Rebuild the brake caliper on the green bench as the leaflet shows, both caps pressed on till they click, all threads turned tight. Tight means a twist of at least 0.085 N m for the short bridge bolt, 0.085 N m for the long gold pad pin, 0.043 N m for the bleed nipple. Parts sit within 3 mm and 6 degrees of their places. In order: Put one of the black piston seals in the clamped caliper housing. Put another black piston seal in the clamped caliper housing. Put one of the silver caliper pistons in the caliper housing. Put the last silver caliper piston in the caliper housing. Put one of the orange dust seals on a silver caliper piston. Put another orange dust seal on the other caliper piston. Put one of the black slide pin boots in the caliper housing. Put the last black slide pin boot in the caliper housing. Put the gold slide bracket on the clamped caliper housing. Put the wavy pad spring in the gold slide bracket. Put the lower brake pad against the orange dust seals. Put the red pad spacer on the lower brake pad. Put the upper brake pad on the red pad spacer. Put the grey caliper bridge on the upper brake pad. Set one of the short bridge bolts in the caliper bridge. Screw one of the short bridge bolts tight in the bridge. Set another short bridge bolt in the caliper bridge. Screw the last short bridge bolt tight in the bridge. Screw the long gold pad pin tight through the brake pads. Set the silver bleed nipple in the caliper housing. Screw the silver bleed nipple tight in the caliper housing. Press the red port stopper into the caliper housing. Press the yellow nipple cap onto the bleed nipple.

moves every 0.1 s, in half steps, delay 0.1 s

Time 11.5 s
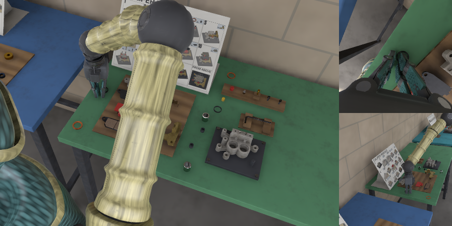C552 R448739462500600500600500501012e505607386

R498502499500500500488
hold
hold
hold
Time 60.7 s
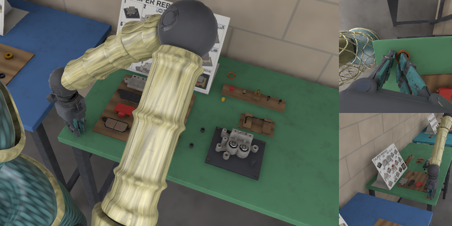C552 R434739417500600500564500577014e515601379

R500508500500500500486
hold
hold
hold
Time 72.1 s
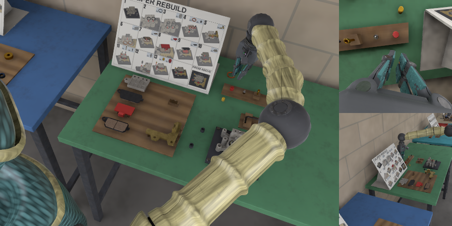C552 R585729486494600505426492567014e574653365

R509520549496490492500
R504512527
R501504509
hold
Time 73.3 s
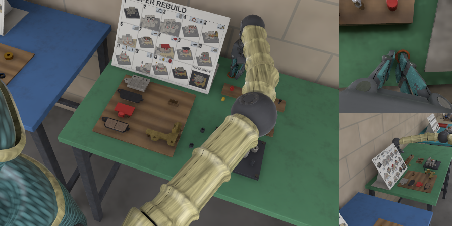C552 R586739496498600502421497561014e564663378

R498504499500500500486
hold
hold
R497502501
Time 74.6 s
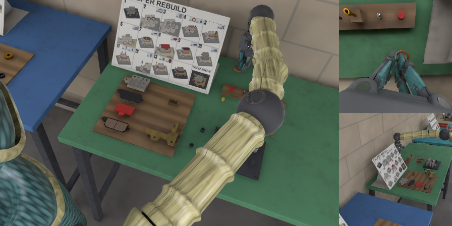C552 R591724490499600502423498564008e570652370

R482478397499538502500e567432394
R474490382499544502500e567440383
R474492377499546502500e558448384
R472492375499548504500e548450383
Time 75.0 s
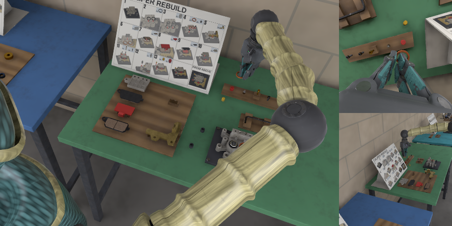C552 R587719468500600503443497582007e584638345

R471490374499550504500e540458387
R471490374497550501500
R472492375497548501500
R472492377497548501500
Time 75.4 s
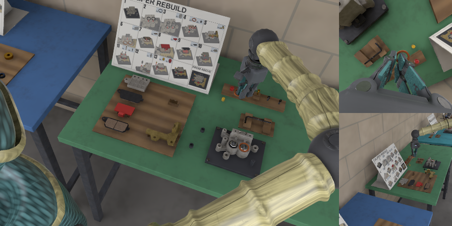C552 R581717441501600504477497597007e592630320

R472492375497548501500
R472492375497550501500
R472494377499550502500
R475506386497542501500
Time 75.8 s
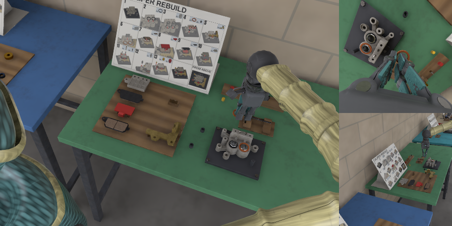C552 R575715414501600504513496599007e596627295

R478522402497534501500
R485536438497520501500
R492542472497508501500
R497530495
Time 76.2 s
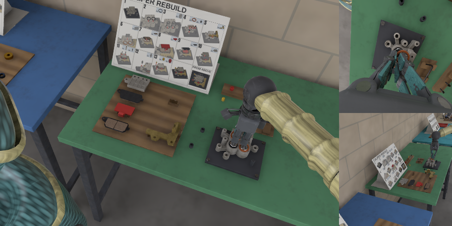C552 R571720397501600503533497594007e598630283

R498512499
R498500499
hold
hold
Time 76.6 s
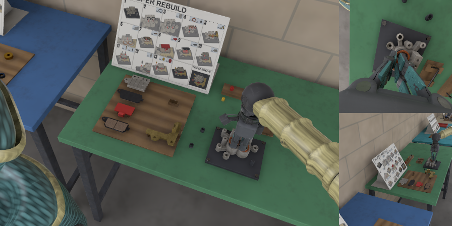C552 R571723396501600503533497594007e598630283

R501500503491500503500
R503502503477500505500
R502502507470500507500
R502502507470500509500
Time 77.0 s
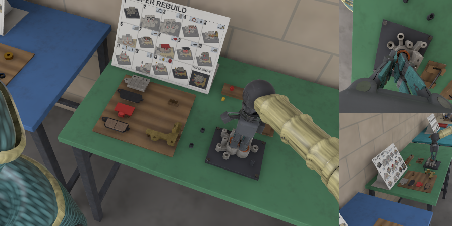C552 R572724397498600492533508594007e597628292

R501504503479500506500
R500510500
R499510497
R497506497500500500510
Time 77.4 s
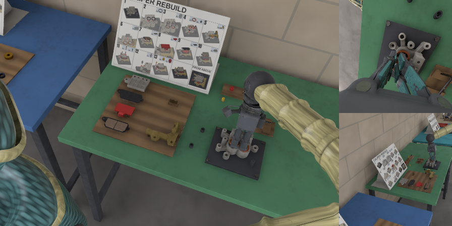C552 R572725397495598480533521592007e596628298

R499502497500500500506
hold
hold
hold
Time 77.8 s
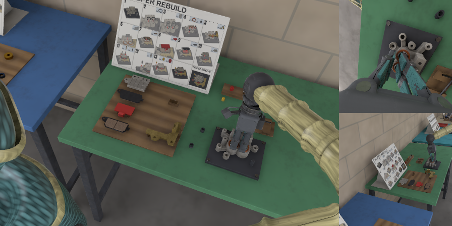C552 R572726397495598480533521592014e596628298

R497498497
R494498492
hold
hold
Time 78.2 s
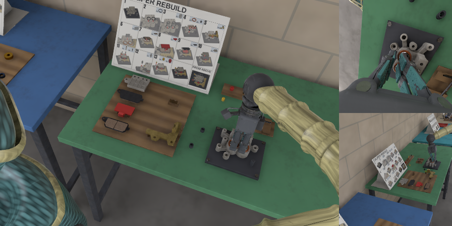C552 R571726396495598480533521592014e596628297

hold
R498488499
R497474501
R489456513500498500500
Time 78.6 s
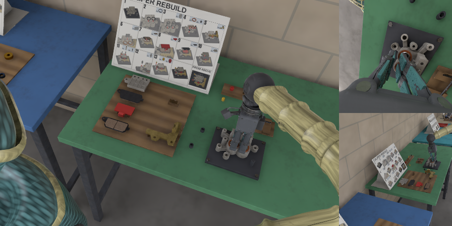C552 R571723396495598480533521592014e596627296

R477446530501488498500
R469460542504454499500
R464484549510420501506
R460500556514402503500
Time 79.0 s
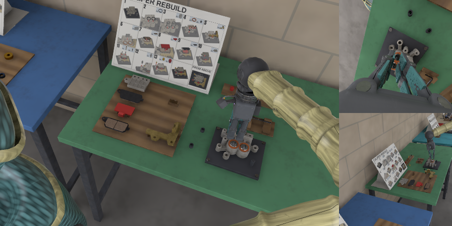C552 R566715403499598482510518598014e593623300

R456506563513400504511
R450510568513400506500
R447512569512398508500
R454514561509400511500
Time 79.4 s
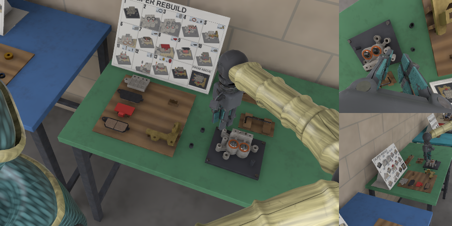C552 R555717418505600495432507573025e593627312

R462520551507408511500
R469536542506438508500
R473552535503472505500
R483556520
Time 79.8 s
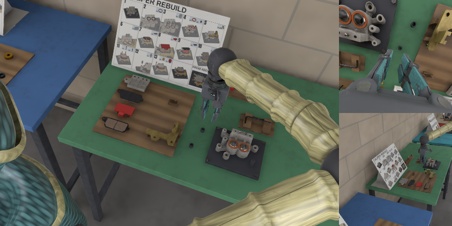C552 R548724428500600499406501534025e592633322

R494548506
R501526498
hold
hold
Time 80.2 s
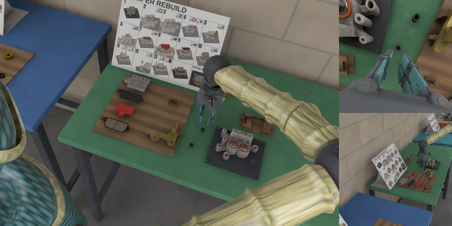C552 R548731428500600500406500534025e593635324

hold
R496510486
R492522474
R494524479
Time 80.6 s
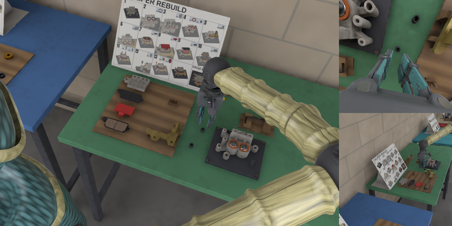C552 R547733426500600500406500534025e593636322

R498520493
R498518499
R498516499
R498510499
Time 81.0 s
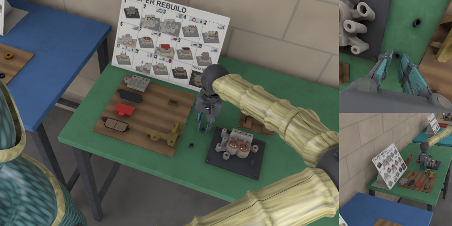C552 R546738425500600500406500534025e594638323

hold
hold
R500498500500500500487
hold
hold
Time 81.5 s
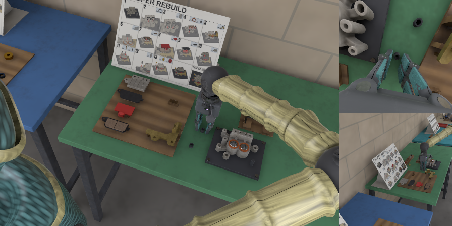C552 R546738425500600500406500534025e594638323

hold
hold
hold
hold
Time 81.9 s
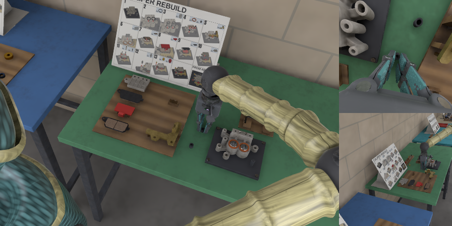C552 R547738425500600500406500534013e594638323

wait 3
R498490499
R498476499
R500446500
R503424499
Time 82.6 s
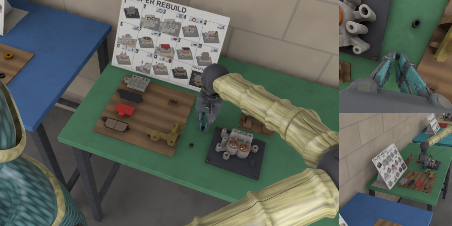C552 R546734425500600500406500534013e594637322

R521420488501510498500
R541430478500526500500
R562452466500556500500
R578472457500586500500
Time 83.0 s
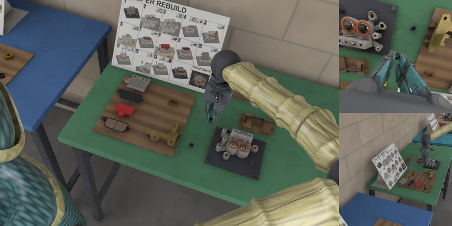C552 R555717420500600500416500554013e595631310

R588484451500600500500
R596486448500604500500
R598488446500602500500
R596488448498600499500
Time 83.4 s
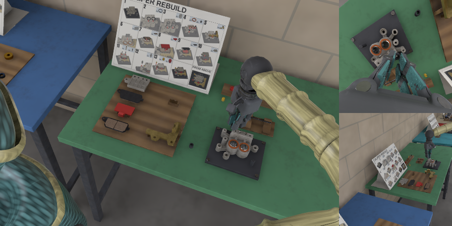C552 R575714409499600501476499597013e598631293

R584496452498594499500
R568508462499582497500
R547536474499550497500
R528560484
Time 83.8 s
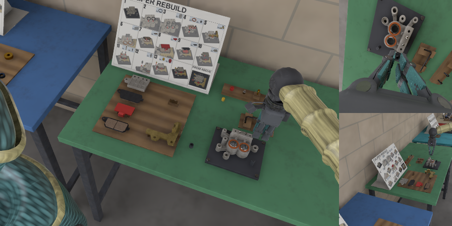C552 R590715401500600500531500595013e599632284

R515562492
R503548497
R498524499
hold
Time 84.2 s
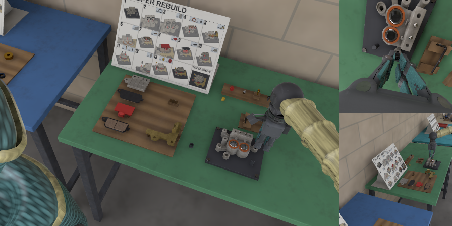C552 R593728399500600500533500594013e600637284

hold
R497500501
R497504501
R497508501
R499510502
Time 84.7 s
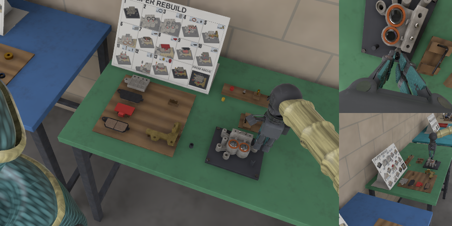C552 R592728399500600500533500594013e601637284

R499510502
R499508502
R497508501
R497508501
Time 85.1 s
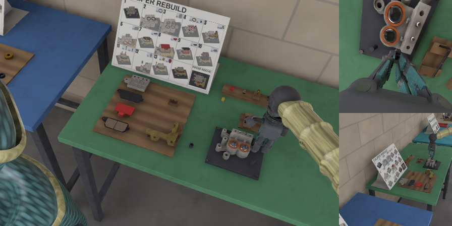C552 R593730400500600500533500594013e601637285

R498506499
hold
hold
R500500500502500501508
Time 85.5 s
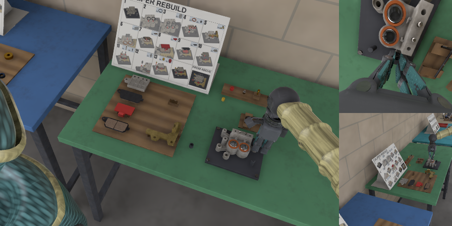C552 R592732400500600500533500594012e601638286

hold
hold
hold
R497498501
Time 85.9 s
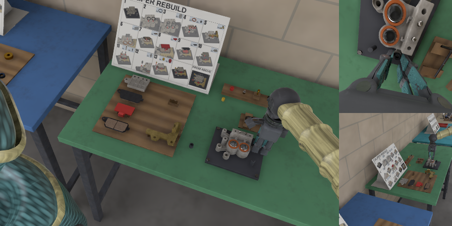C552 R592732400500600501533499594021e601638285

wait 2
R498496499
R498484499
R497466501
R494438500
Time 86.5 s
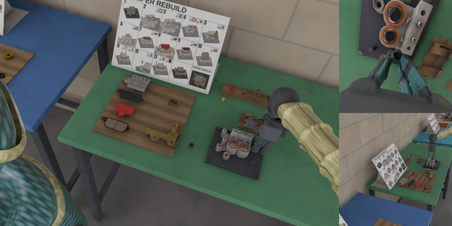C552 R592730400500600501533499594021e601638285

R483422501498506499504
R448438497498528499500
R410468497500554500500
R390492495500568500500
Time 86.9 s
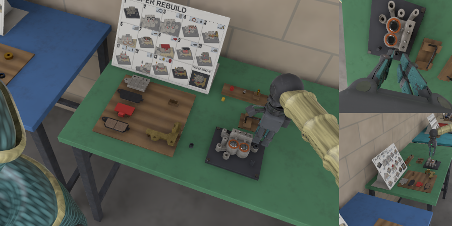C552 R585716399500600501546499589021e598630283

R384504495500574500500
R382510494500576500500
R380510493499576502500e478458541
R382512494499578502500e476458547
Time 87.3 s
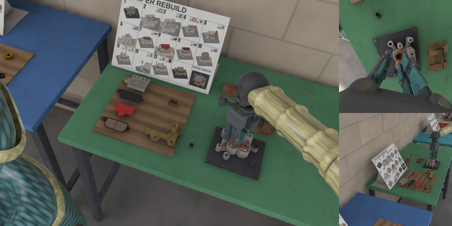C552 R560717398501600500586499551025e593620290

R390516495499578502500e470454551
R409532495501560503500
R430548495501534503500
R459552497499514502500
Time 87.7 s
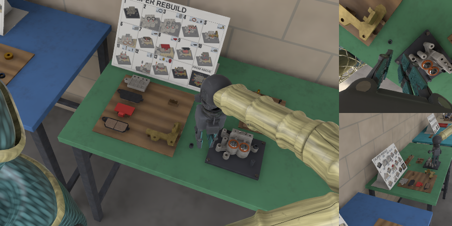C552 R538723397501600500600499505025e588613302

R484548499
R496532501
R500514500
hold
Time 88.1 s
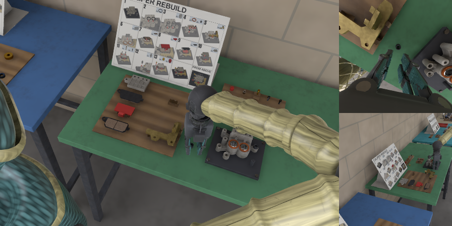C552 R535731397500600500600500501025e588615306

hold
R497510516
R495520528
R497524522
